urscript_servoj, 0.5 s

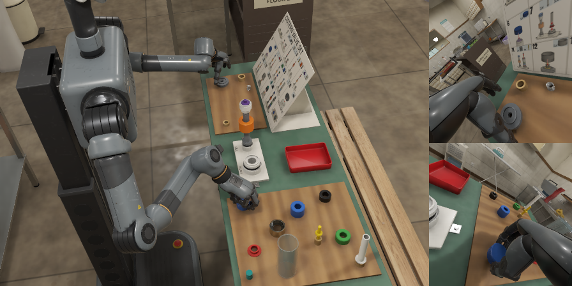R joints 3 44 -56 119 -12 -83 95, 418 -178 35, 0 0 -100, 87 -49 0, 35, tips 16 19 123, 26 72 125, 6 70 125, -14 42 56. L joints -13 39 -5 104 2 -73 75, 449 501 58, 0 0 -100, -52 -86 0, 96, tips 17 13 122, 29 -106 123, 6 -107 124, -13 -41 67. Torso joints 778. Base. Camera 283 -1166 1310, 4 71 -70, 99 -14 -8
servoj([0.0444, 0.7763, -0.9836, 2.0691, -0.2098, -1.4465, 1.6630]) # right
rq_move(161) # right
set_thumb([0.016, 0.019, 0.123]) # right
set_index([0.026, 0.072, 0.125]) # right
set_middle([0.006, 0.070, 0.125]) # right
set_ring([-0.014, 0.042, 0.056]) # right
servoj([-0.2291, 0.6854, -0.0877, 1.8118, 0.0265, -1.2716, 1.3021]) # left
rq_move(0) # left
set_thumb([0.017, 0.013, 0.122]) # left
set_index([0.029, -0.106, 0.123]) # left
set_middle([0.006, -0.107, 0.124]) # left
set_ring([-0.013, -0.041, 0.067]) # left
set_torso([0.778])
set_base([0.000, 0.000, 0.0000])

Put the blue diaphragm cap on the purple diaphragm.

servoj([0.1717, 1.0719, -0.9713, 2.3396, 0.0767, -1.1526, 1.2001]) # right
rq_move(200) # right
set_thumb([0.018, 0.038, 0.119]) # right
set_index([0.025, 0.061, 0.123]) # right
set_middle([0.006, 0.061, 0.122]) # right
set_ring([-0.013, 0.042, 0.057]) # right
servoj([-0.2283, 0.6854, -0.0878, 1.8093, 0.0272, -1.2700, 1.3017]) # left
set_middle([0.006, -0.108, 0.124]) # left
set_base([0.000, 0.000, 0.0003])
